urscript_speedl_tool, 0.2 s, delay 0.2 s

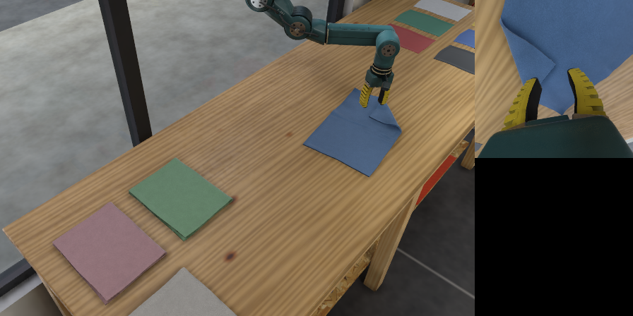R 475 966 1268, -1 100 0, -97 -1 -24, 52. Base. Camera 1026, -1 70 72, 100 1 0

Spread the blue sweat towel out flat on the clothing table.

speedl(in_tool([0.022, -0.011, 0.085, 0.01, 0.01, 0.20]), a=5)
rq_move(114)
set_base([0.000, 0.000, 0.00])
